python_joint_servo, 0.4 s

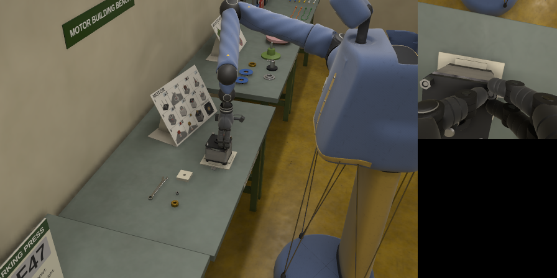R joints 103 24 -113 124 -69 0 103, 575 -29 129, 0 1 -100, 7 100 1, 0, tips 0 -12 177, 15 10 178, -15 9 178. Torso joints 753. Base. Camera 416 1676 1319, 11 -82 -56, -99 -14 0
arm.servo_j([1.796, 0.411, -1.966, 2.171, -1.202, -0.007, 1.792])
arm.gripper.move(0.000)
arm.move_thumb(0.000, -0.012, 0.177)
arm.move_index(0.015, 0.010, 0.178)
arm.move_middle(-0.015, 0.009, 0.178)
torso.move(0.753)
base.move(0.000, 0.000, 0.000)

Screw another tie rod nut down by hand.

arm.servo_j([1.761, 0.416, -1.920, 2.172, -1.250, -0.019, 2.571])
arm.move_thumb(0.000, -0.008, 0.175)
arm.move_index(0.015, 0.009, 0.177)
arm.move_middle(-0.015, 0.007, 0.177)
torso.move(0.752)
